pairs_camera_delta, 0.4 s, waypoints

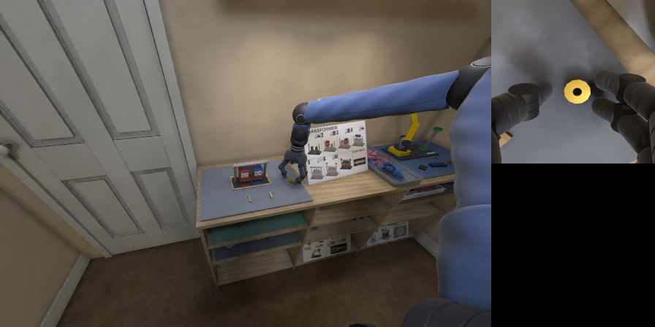R 247 76 888, 1 81 59, 83 32 -45, 40, tips 0 -32 177, 15 31 178, -15 31 178. Camera 629, 0 -81 -59

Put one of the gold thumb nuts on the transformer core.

position x=+1 y=+6 z=+5 rotation rx=+0.2 ry=+0.0 rz=+0.1 grip=-1 thumb thumb_x=+0 thumb_y=+0 thumb_z=+0 index index_x=+0 index_y=+0 index_z=+0 middle middle_x=+0 middle_y=+0 middle_z=+0
